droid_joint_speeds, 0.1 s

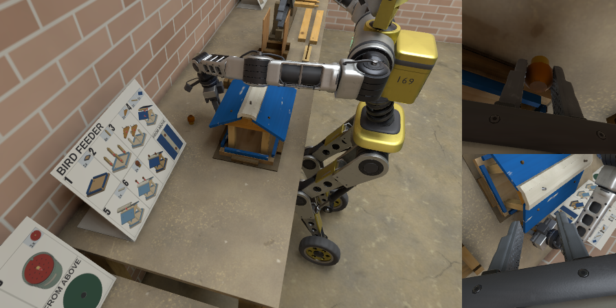R joints 96 49 -65 113 -58 73 -110, 367 -56 364, 0 71 -71, 0 71 71, 40. L joints 90 12 -117 47 -60 80 47, 541 123 54, -23 -8 -97, 32 -95 0, 29. Torso joints 380. Base. Camera 135 1004 794, 26 -64 -72, -93 -37 0

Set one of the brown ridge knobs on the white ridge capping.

[0.00, 0.00, 0.00, 0.01, 0.00, 0.00, 0.01, 0.64, 0.02, 0.03, 0.00, 0.07, -0.01, -0.02, 0.03, 1.00, 0.000, 0.000, 0.000, 0.00]
